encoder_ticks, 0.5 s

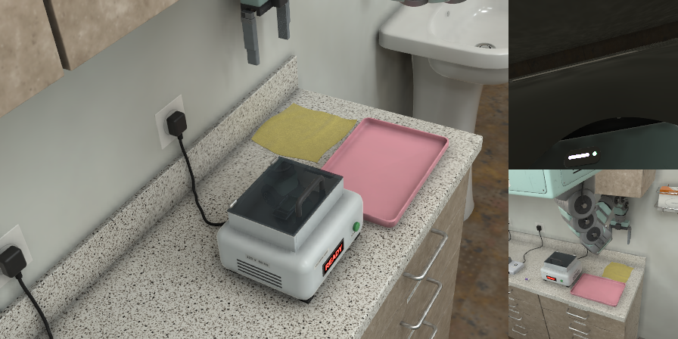R joints 36 12 -36 18 -61 -39 -14, 657 7 213, 0 0 -100, 0 -100 0, 110. Torso joints 520. Base. Camera -100 1108 928, 48 -63 -62, -83 -54 -9
2458,2186,1637,2247,1359,1600,1884,110,520,0,0,2048

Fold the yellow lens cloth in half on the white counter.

2456,2187,1638,2248,1361,1599,1884,110,500,0,0,2048
